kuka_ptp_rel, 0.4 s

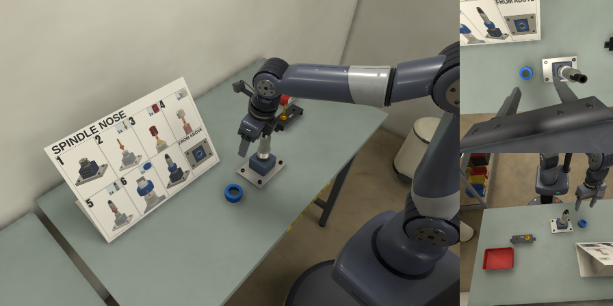R joints -24 20 81 -1 67 6, 487 186 195, 18 6 -98, 32 -95 0, 68. Torso joints 455. Base. Camera 66 616 800, 52 -44 -73, -65 -76 0

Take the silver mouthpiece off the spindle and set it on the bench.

PTP_REL {A1 10.17, A2 -6.40, A3 8.17, A4 1.12, A5 -7.46, A6 -5.27}
